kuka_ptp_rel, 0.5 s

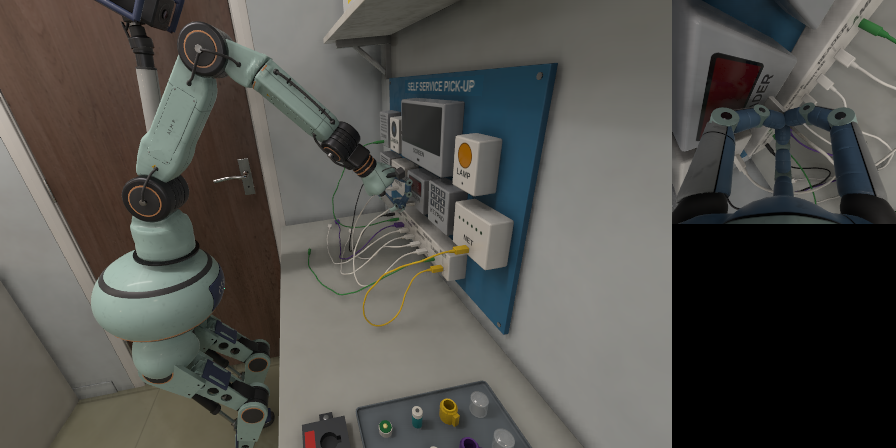R joints 10 21 106 63 10 111, 613 -77 215, 65 2 -76, -76 1 -65, 0, tips 0 -7 131, 8 4 134, -8 3 134. Torso joints 255. Base. Camera 319 -836 539, 12 90 -42, 98 -17 -9

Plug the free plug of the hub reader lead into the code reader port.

PTP_REL {A1 0.07, A2 -0.41, A3 0.67, A4 1.51, A5 -0.07, A6 -1.58}
GRIP(0.0)
SET_thumb({thumb_x 0.0, thumb_y -0.1, thumb_z 0.4})
SET_index({index_x 0.9, index_y 0.9, index_z 0.7})
SET_middle({middle_x -0.2, middle_y -0.2, middle_z 0.8})
